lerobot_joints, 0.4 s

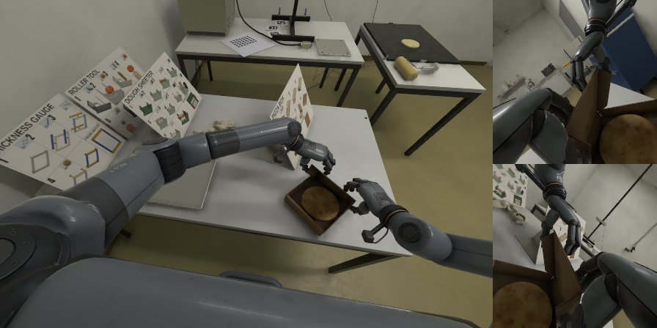R joints 60 99 -120 121 -61 -34 148, 436 -291 874, 33 8 -94, 92 20 34, 44, tips 17 14 124, 26 75 124, 6 74 124, -15 71 121. L joints 58 17 -64 72 103 -43 -55, 530 -186 875, -3 -34 -94, 8 94 -34, 46, tips 16 -13 124, 26 -76 125, 6 -75 124, -15 -71 121. Torso joints 698. Base. Camera 121 11 1443, 57 9 -82, 15 -99 0
{"right_j1.pos": 60.1, "right_j2.pos": 98.7, "right_j3.pos": -119.6, "right_j4.pos": 121.1, "right_j5.pos": -60.8, "right_j6.pos": -34.0, "right_j7.pos": 148.0, "right_grip.pos": 46, "right_thumb_x.pos": 17.1, "right_thumb_y.pos": 13.7, "right_thumb_z.pos": 123.5, "right_index_x.pos": 26.1, "right_index_y.pos": 74.8, "right_index_z.pos": 124.1, "right_middle_x.pos": 5.6, "right_middle_y.pos": 74.1, "right_middle_z.pos": 124.0, "right_ring_x.pos": -14.7, "right_ring_y.pos": 70.7, "right_ring_z.pos": 121.0, "left_j1.pos": 57.7, "left_j2.pos": 17.0, "left_j3.pos": -64.3, "left_j4.pos": 71.9, "left_j5.pos": 102.9, "left_j6.pos": -42.6, "left_j7.pos": -55.2, "left_grip.pos": 48, "left_thumb_x.pos": 15.5, "left_thumb_y.pos": -13.1, "left_thumb_z.pos": 123.7, "left_index_x.pos": 26.2, "left_index_y.pos": -75.7, "left_index_z.pos": 124.6, "left_middle_x.pos": 5.6, "left_middle_y.pos": -75.5, "left_middle_z.pos": 124.4, "left_ring_x.pos": -14.8, "left_ring_y.pos": -71.2, "left_ring_z.pos": 120.9, "t1.pos": 698.2, "forward.pos": 0.0, "left.pos": 0.0, "turn_left.pos": 0.0}

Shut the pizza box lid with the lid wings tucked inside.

{"right_j1.pos": 61.1, "right_j2.pos": 99.6, "right_j3.pos": -118.8, "right_j4.pos": 121.0, "right_j5.pos": -59.2, "right_j6.pos": -31.3, "right_j7.pos": 147.3, "right_grip.pos": 32, "right_thumb_x.pos": 17.0, "right_thumb_y.pos": 18.2, "right_thumb_z.pos": 123.8, "right_index_x.pos": 26.0, "right_index_y.pos": 75.4, "right_index_z.pos": 124.8, "right_middle_x.pos": 5.6, "right_middle_y.pos": 74.9, "right_middle_z.pos": 124.8, "right_ring_x.pos": -14.3, "right_ring_y.pos": 70.7, "right_ring_z.pos": 121.0, "left_j1.pos": 59.4, "left_j2.pos": 15.5, "left_j3.pos": -64.5, "left_j4.pos": 70.2, "left_j5.pos": 102.4, "left_j6.pos": -43.4, "left_j7.pos": -54.3, "left_grip.pos": 31, "left_thumb_x.pos": 17.0, "left_thumb_y.pos": -20.7, "left_thumb_z.pos": 123.5, "left_index_x.pos": 26.2, "left_index_y.pos": -74.2, "left_index_z.pos": 124.5, "left_middle_x.pos": 5.6, "left_middle_y.pos": -74.6, "left_middle_z.pos": 124.4, "left_ring_x.pos": -15.2, "left_ring_y.pos": -71.5, "left_ring_z.pos": 120.9, "t1.pos": 698.4, "forward.pos": 0.0, "left.pos": 0.0, "turn_left.pos": 0.0}
